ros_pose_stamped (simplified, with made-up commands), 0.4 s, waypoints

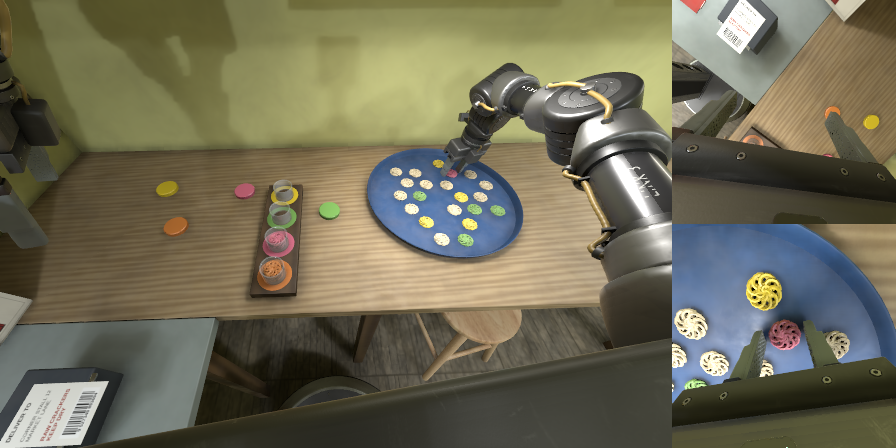R 697 -470 20, 17 3 -98, 17 -98 0, 48. L 383 305 327, -11 28 -95, 93 36 0, 110. Base. Head -9 52. Camera 125 -11 545, 61 -9 -78, -15 -99 0
right_pose: {position: {x: 0.6966, y: -0.4696, z: 0.0195}, orientation: {x: -0.992, y: -0.086, z: -0.086, w: 0.009}}
right_gripper: {position: 0.0476}
left_pose: {position: {x: 0.3833, y: 0.3050, z: 0.3272}, orientation: {x: -0.557, y: -0.816, z: -0.083, w: 0.125}}
left_gripper: {position: 0.1100}
base: {forward: 0.0000, left: 0.0000, turn_left: 0.000}
head: {pan: -0.151, tilt: 0.900}

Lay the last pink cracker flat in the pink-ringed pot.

right_pose: {position: {x: 0.6968, y: -0.4697, z: 0.0203}, orientation: {x: -0.992, y: -0.086, z: -0.086, w: 0.009}}
right_gripper: {position: 0.0366}
left_pose: {position: {x: 0.3833, y: 0.3052, z: 0.3272}, orientation: {x: -0.557, y: -0.816, z: -0.083, w: 0.125}}
base: {forward: 0.0000, left: 0.0000, turn_left: -0.001}
